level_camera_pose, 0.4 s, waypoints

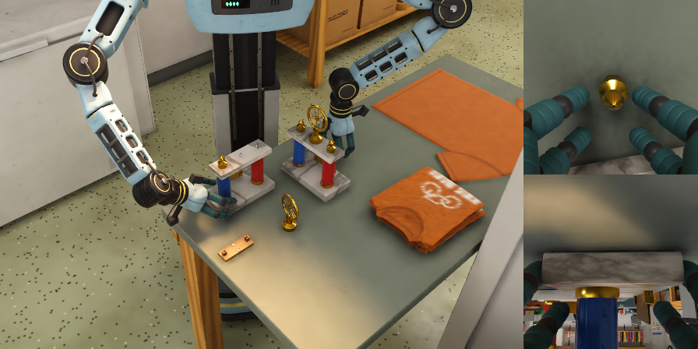R -112 954 963, 60 62 51, -64 0 77, 91, tips 19 -52 131, 19 55 130, -19 43 132, -19 -43 132. L 211 961 1161, 0 100 1, 43 0 -90, 31, tips 19 23 131, 19 -24 131, -19 -24 131, -19 23 131. Base. Camera 985, 0 67 74, 100 0 0
R472738491560562551436500577091t500500500i500500500m500500500r500500500 L553740540500600501543500410031t500500500i500500500m500500500r500500500 B500500500

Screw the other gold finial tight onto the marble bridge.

R472738491560562551436500577075t500515500i500475500m500488500r500511500 L553742540500600500543500410030
